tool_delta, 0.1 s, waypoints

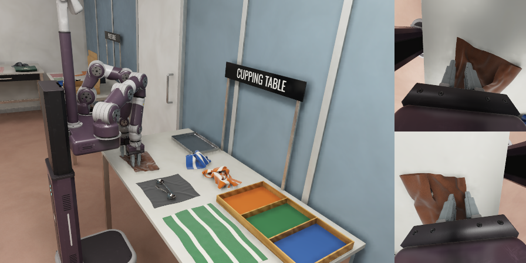R -322 848 1612, 0 100 0, -85 0 -53, 25. L -415 849 1736, 0 100 0, 83 0 56, 24. Base. Camera 885, 2 36 93, 100 -6 0

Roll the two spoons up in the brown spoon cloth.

R500501502500500500503 L499500502500500501503 B499500500
